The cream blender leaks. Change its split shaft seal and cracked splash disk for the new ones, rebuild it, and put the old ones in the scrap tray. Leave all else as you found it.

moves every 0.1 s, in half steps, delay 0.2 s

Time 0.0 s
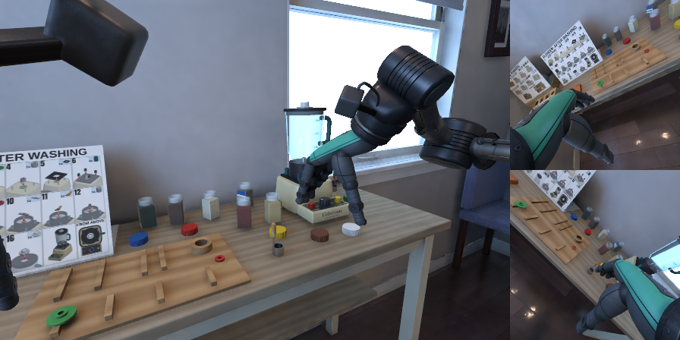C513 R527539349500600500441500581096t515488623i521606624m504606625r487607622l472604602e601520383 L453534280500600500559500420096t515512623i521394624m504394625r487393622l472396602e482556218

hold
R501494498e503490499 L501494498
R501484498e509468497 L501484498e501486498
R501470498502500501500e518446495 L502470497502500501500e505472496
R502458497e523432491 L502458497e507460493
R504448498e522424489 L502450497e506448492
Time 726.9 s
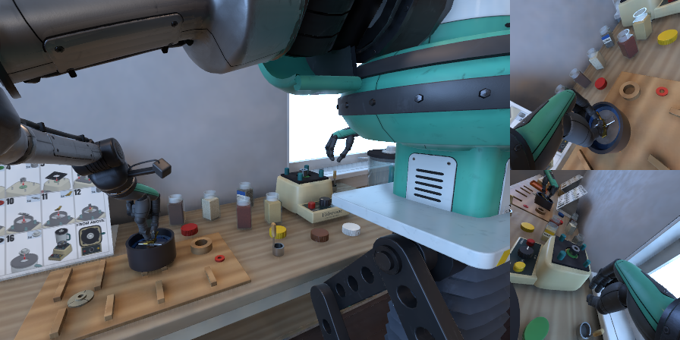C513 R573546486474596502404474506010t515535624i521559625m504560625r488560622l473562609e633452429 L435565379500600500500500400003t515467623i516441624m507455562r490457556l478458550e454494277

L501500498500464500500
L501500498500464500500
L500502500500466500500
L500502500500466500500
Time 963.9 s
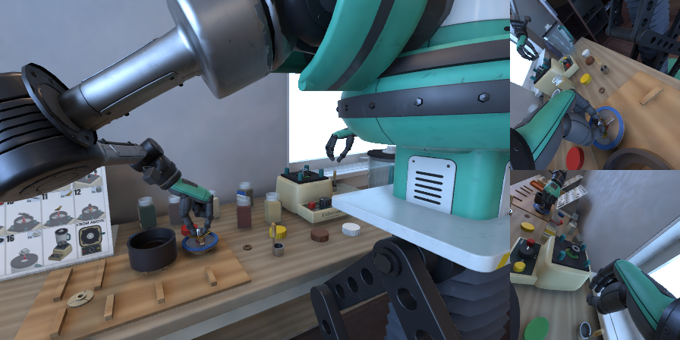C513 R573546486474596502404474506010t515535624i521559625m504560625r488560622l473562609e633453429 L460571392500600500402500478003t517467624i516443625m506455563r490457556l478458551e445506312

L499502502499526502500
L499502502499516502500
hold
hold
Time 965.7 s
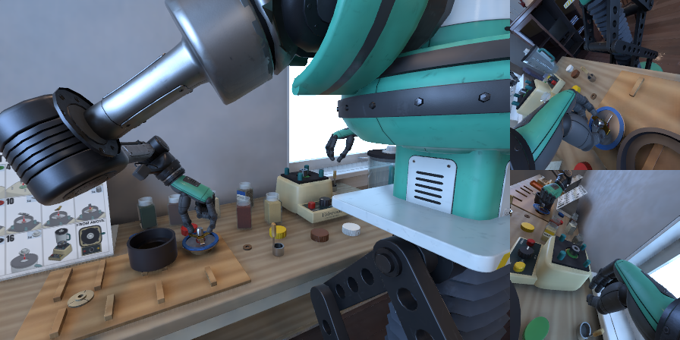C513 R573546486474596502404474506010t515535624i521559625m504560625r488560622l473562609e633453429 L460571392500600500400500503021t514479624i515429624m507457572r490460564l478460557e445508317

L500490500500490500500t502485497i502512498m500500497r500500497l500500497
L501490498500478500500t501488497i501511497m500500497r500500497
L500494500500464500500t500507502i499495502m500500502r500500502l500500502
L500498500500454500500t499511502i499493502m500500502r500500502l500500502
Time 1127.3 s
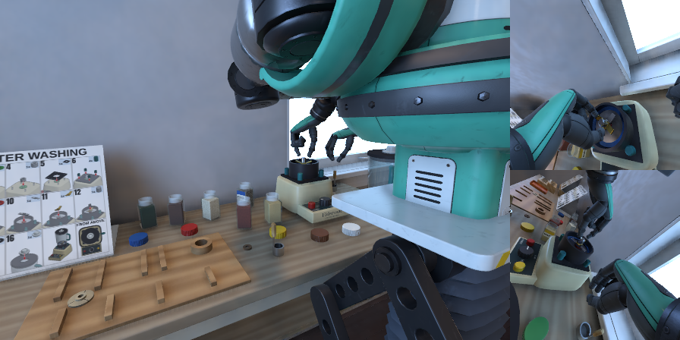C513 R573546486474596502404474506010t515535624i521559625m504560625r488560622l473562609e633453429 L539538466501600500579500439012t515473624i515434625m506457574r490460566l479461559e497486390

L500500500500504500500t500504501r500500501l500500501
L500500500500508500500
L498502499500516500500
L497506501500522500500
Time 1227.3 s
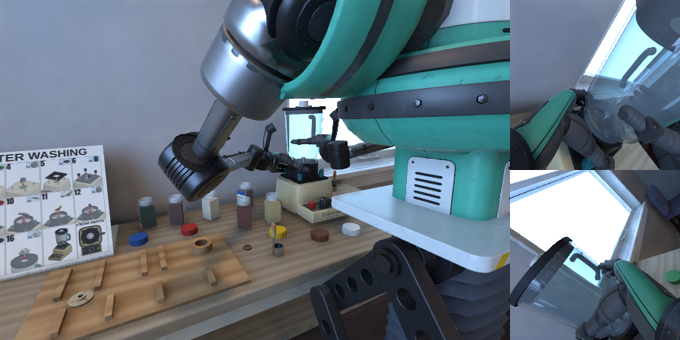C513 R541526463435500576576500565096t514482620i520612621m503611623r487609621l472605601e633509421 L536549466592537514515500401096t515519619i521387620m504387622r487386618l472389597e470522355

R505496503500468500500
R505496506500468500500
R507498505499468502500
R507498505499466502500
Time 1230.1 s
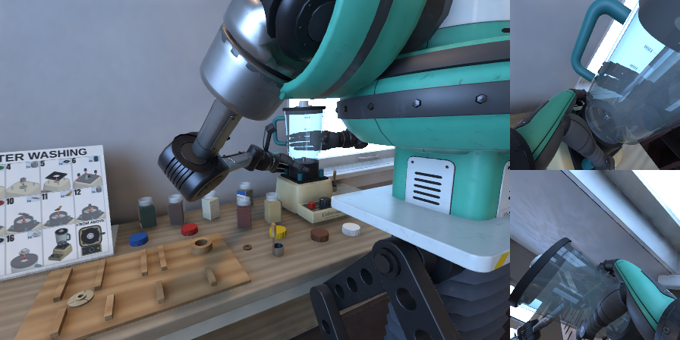C513 R541526470435500424424501565096t514481620i521611621m503610623r487609621l472604602e631484431 L536549466592538514515500401096t515519619i521387620m504387622r487386618l472389597e470522355

R495498504500478500500
R496500502500482500500
R497500501500490500500
hold
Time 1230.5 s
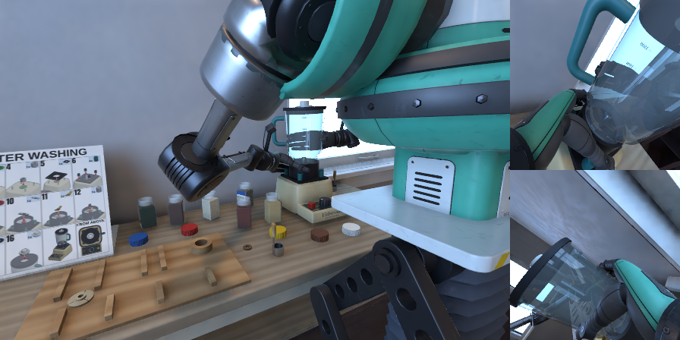C513 R541526470447500415415500553096t515481620i520611621m503610623r487609621l472605601e619488432 L536549466592538514515500401096t515519619i521387620m504387622r487386618l472389597e470522355

R501498496498498499500
hold
R499498497
hold
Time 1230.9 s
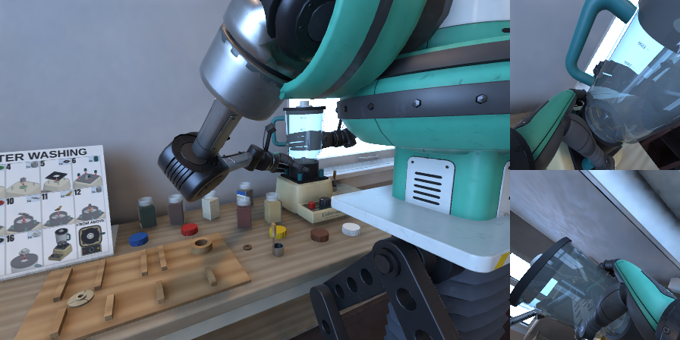C513 R541526470448500414414500552096t515481620i521611621m503611623r487609621l472605601e618489432 L536549466592538514515500401096t515519619i521387620m504387622r487386618l472389597e470522355

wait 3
L499498497
hold
hold
L501498498t500501500i500502501m500501501
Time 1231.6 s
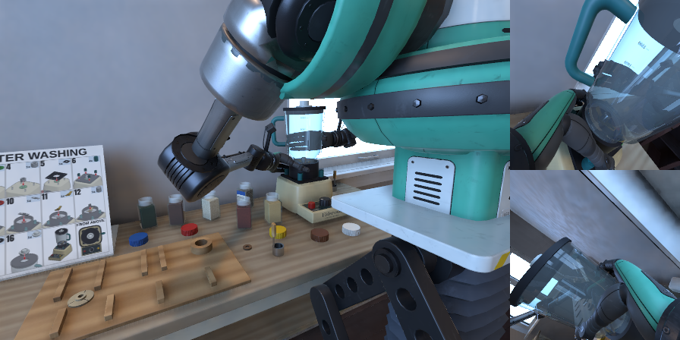C513 R541526470448500414414500552096t515481620i521611621m503610623r487609621l472605601e618489432 L536549466592537514515500401096t515519619i521387620m504387622r487386618l472389597e470522355

Lt500496503i500508504m500507503r500506503l500505504
R501500498 Lt500490505i500513505m500512503r500512504l500509506
Rt499516503i500481505r501489503 Lt500488504i500513503m500512502r500511503l501509506
Lt500489503i500501500m500509501r500508501l501509505
Lt500501500i500503502m500501501r500507500l500507504
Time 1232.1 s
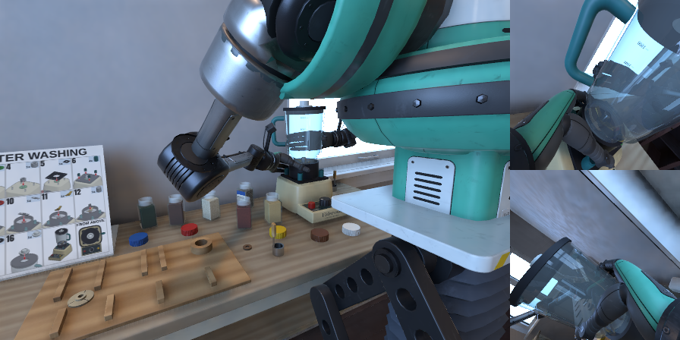C513 R541526470448500414414500552096t515481620i521611621m504610623r487609621l472605601e618489432 L536549466592537514515500401096t515513623i521396624m504396625r487395621l472395602e470522355

Lt500481504i500514504m500507501l499500500
Lt501460503i500526504m500512501l500501500
Lt502446499i499532502m500515500r501507501l500502501
Lm500515500r501508501
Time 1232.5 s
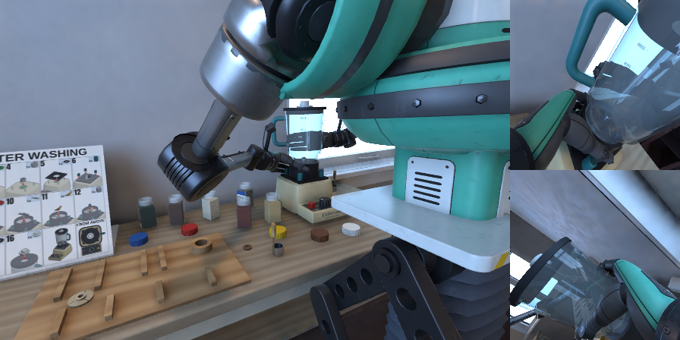C513 R541526470448500414414500552096t515481620i521611621m504610623r488609621l472605601e618489432 L536548466592538514515500401096t515511623i521398625m504399625r487402621l472400605e470522355

R499500497 Lt502444499i499533500m500519499l499503501
Lt502445499l499502501
Lt502446500m500518500l499502501
Lt502447500i500530501m501517500l499502501
Lt501449501m501516500
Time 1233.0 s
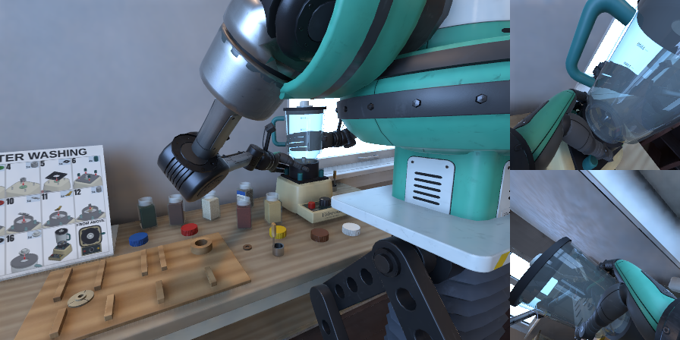C513 R541526470449500414414500551096t515481620i521611621m504610623r488609621l472605601e617489432 L536549466592538513514501401095t515510624i521400625m504399625r487403621l473401605e470522355

Lt501451501i500528501
hold
Lt501452501
R501498498500502500500 Lt501453502i499527502l498501501
R502498497500508500500t497516503m500490501
R503498495498512499500 Lt501454502m500515500r500506501l498500500
R503498495499516497500
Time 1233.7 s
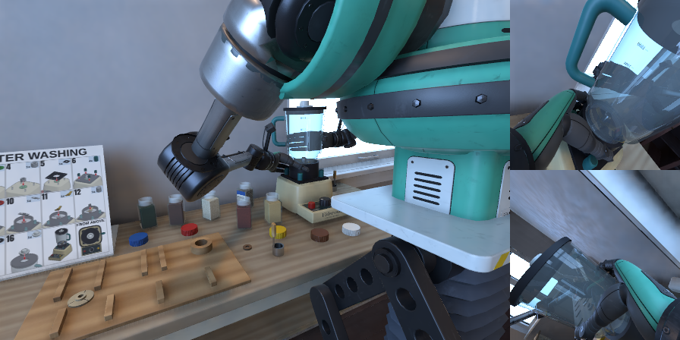C513 R541526470447500415415500553096t516481620i521611621m504610623r488608621l472605601e619489432 L536549466592538513514501401095t515510624i521400625m504399625r487403621l472400605e470522355

R503498495501518498500 Lt502448500i500530501m500517500r500507501l499499500
R503498495501520498500 Lt502446499i500532501m500518500l499496498
R503498495498522499500 Lt502445499l499500500
R505498493498522499500 Ll500502501
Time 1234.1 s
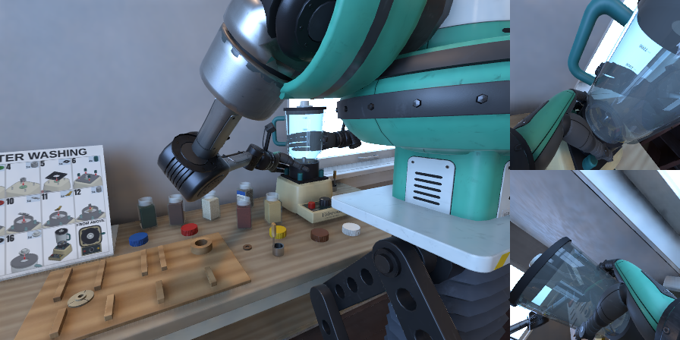C513 R541526470436500423423500564096t515481620i521611621m504610623r488608622l472605601e628485431 L536548466592538513514501401095t515509624i521400625m504399625r487402621l471398603e470522355

R505498493500524500500 Lt502448500i499531501l501502501
R505498493500524500500
R503498492500526500500 Lt502450500i499530501
R504498491500526500500
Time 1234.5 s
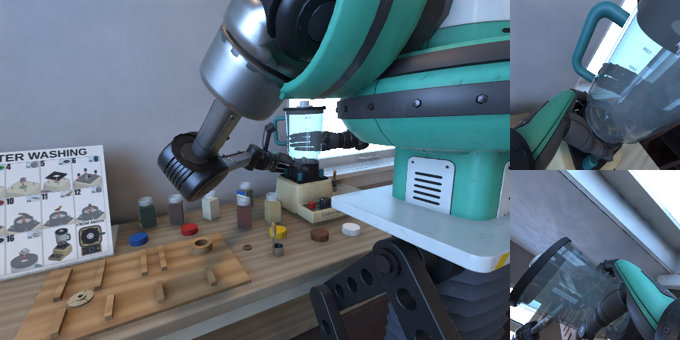C513 R542526469424500435435500576096t515481620i521611621m504610623r488608622l472605601e638484429 L536548466592538513514501401095t515509624i521400625m504399625r487402621l472399604e470522355

R504498491498526499500
R504498491498528499500 Lt502451501m501517500r501507501l499501501
R504498491500528500500
R502500489500530500500
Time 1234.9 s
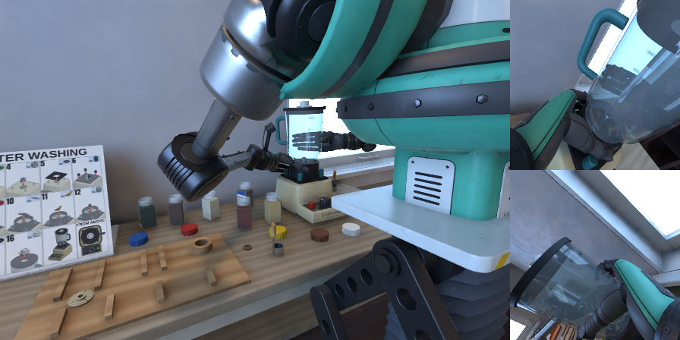C513 R542526469414500448448501586096t514481620i521611621m504610623r488609621l472605601e647484424 L536548466592538513514501401095t515509624i521400625m504399625r487402621l472399604e470522355

R502500489500530500500 Lt502452501i500529501l499502501
R502500489500530500500
R501500491500530500500
R501500491500530500500e521518476 L504500498
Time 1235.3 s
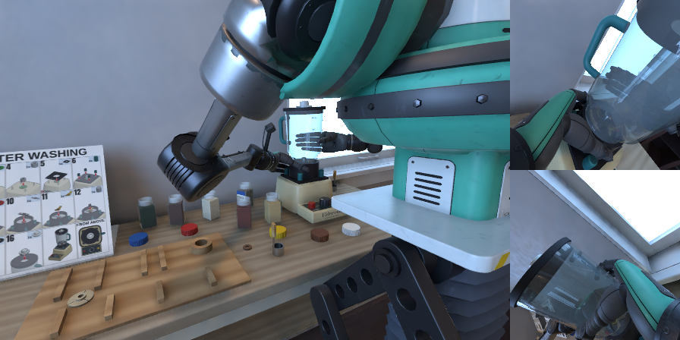C513 R543526468406500467467500594096t515481620i521611621m504610623r488609621l472605601e655487419 L536548466592538513514501401095t515510624i521400625m504399625r487402622l472400605e470522355

R500500490499532502500e518518478 Lt502454502m500516500l499502501
R500498490499532502500e512520482
R500500490500532500500
R500498490500532500500 Lt502454502i499527502r500506501l498502501
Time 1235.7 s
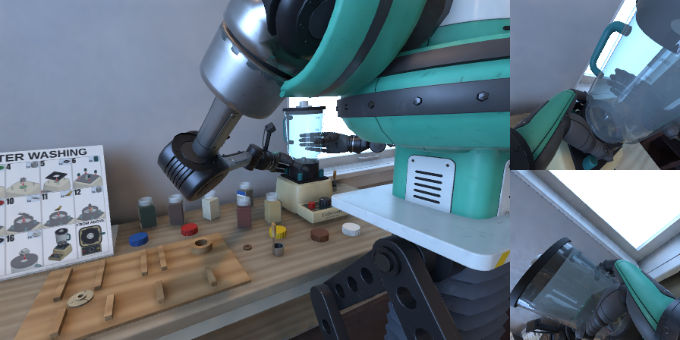C513 R543526467401500488488500599096t515481620i521611621m504610623r488609621l472605601e659491414 L536548466592538513514501401095t515510624i521400625m504399625r487403622l472400605e470522355

R498498489499532502500 Lt502449500i499529501m500517499
R497500491499532502500 Lt503446500i499531501r500507501
R497500491500532500500 Lt503445499i499532501m501518500
R497500491498532499500 Lr501507501
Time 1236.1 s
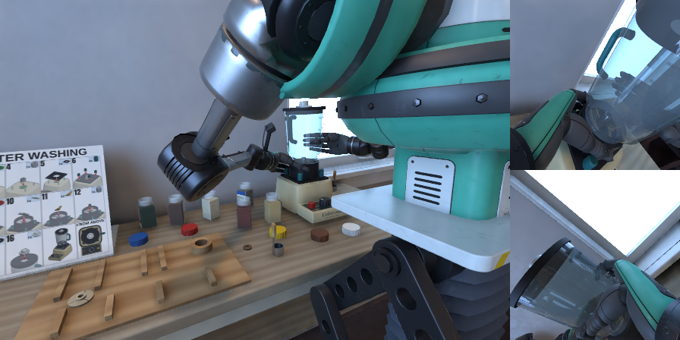C513 R543526466400499509509500600096t514481620i521611621m504610623r488609621l472605601e659494413 L536548466592538513514501401095t515510624i521400625m504400625r487403622l472401605e470522355

R497500491498532499500t500516504i500481505m500489502r500490502
R495500489499532502500
R494500491499532502500 Lt502449500i500531501m500517500r501506501
R494500491500532500500 Lt502451501i500530501
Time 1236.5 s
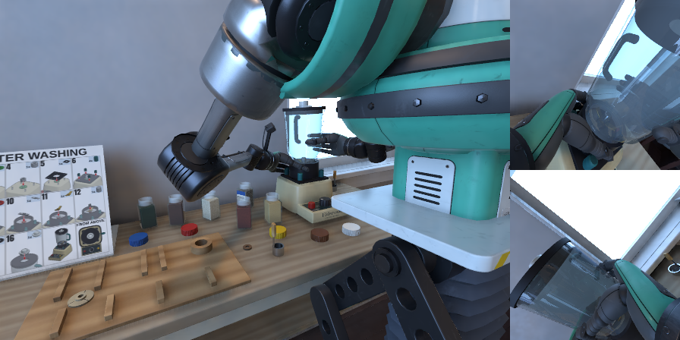C513 R543526465405500531531500595096t514481620i521610622m504610623r488608621l472605601e656497414 L536548466592538513514501401095t516509624i521400625m504399625r487403622l472401605e470522355

R494500491500530500500 Lt501453501i500529501m500516500
R494500491499530502500
R494500491499530502500 Lt501454502i500528502r500505501
R493502493497530501500
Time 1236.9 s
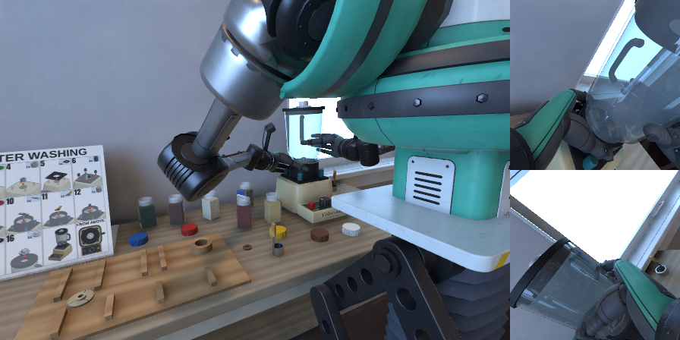C513 R543526464413500550550500587096t514481620i521610622m504610623r488608621l472605601e649503416 L536548466592538513514501401095t516510624i521400625m504399625r487403622l472401605e470522355

R493502493497528501500 Lt501456502l497501501
R493502493499526502500e452526510 Lt501455502
R492502494499526502500t501517504 Lt502448500i499532501m501517500l497501500
R492500494499526502500 Lt502446500m501518500l498500500
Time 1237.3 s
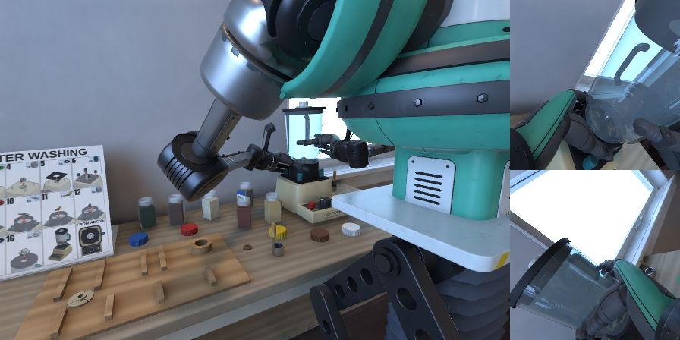C513 R542526463424500565565500576096t514481620i521610622m504610623r488608621l472605601e641509417 L536548466592538513514501401095t516510624i521400625m504399625r487403622l471400605e470522355

R492500494499526502500 Lt502446499i500533501r501506501l498495497
R492500494499524502500
R492500494499522502500e453514509 Ll501499499
R492500497499520502500e455506513 Lt501449500i499532501l502500500
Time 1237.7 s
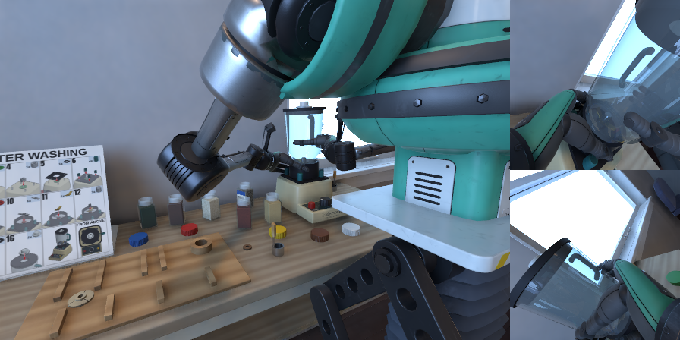C513 R542526463436500577577500564096t515481620i521610622m504610623r488608621l472605601e633514418 L536549466592538513514500401095t516509624i521400625m505399625r487402622l470396602e470522355

R492500497499520502500e456502511
R492500497499518502500e458504508 Lt501451500i499531501r500505501
R492500497499516502500e463504504
R494500498499510502500
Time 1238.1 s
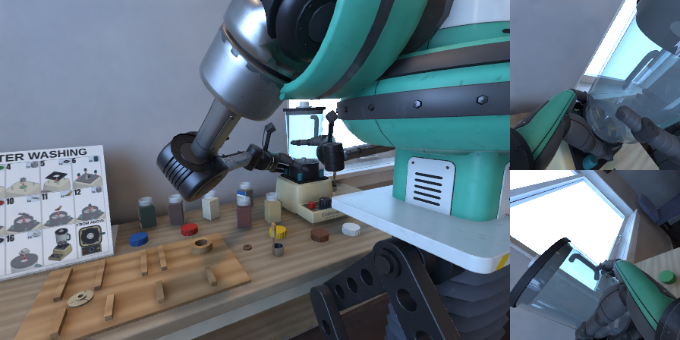C513 R541527462447500585585500553096t515481620i521610622m504610623r488608621l472605601e625514420 L536548466592538513514500401095t515509624i521400625m505399625r487402622l472396602e470522355

hold
Lt502452501m500517500l500501500
hold
L500500500500500500500
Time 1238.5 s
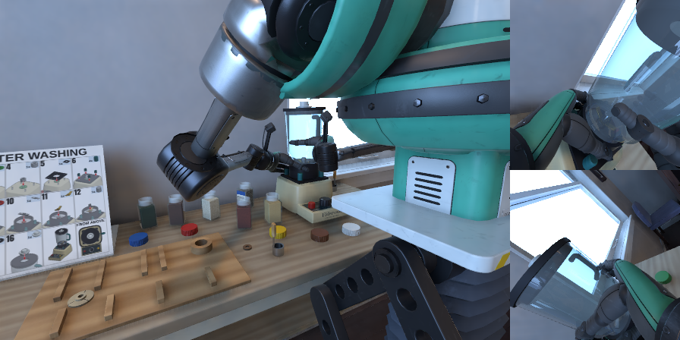C513 R541527462451500587587500549096t515481620i521610622m504610623r488608621l472605601e622515420 L536549466592538513514500401095t515509624i521400625m505399625r487402622l472396602e470522355

Rt501516504i499481505 Lt502453501i499530501l500498499
hold
hold
hold
Lt500474503i500517502m500510500r500503500
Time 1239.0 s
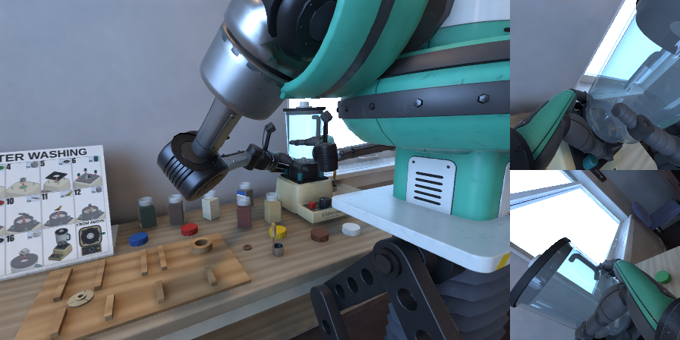C513 R541527462451500587587500549096t515481620i521610622m504610623r488608621l472605601e622515420 L536549466592538513514500401096t516510624i521399625m504399625r487402622l472395601e470522355

Lt500498500i500502500m500501500r500501500
Lt500501500i500499500m500499500r500499500l500499499
Lt500501500i500499500m500498500r500498500l500498499
Lt500501500i500498500m500498500r500497500l500497498
Lt500501500i500498500m500498500r500497500l500497498
Lt500506497i500492497m500493498r500491498l500493494
Lt500509494i500490495m500491496r500488496l500491493
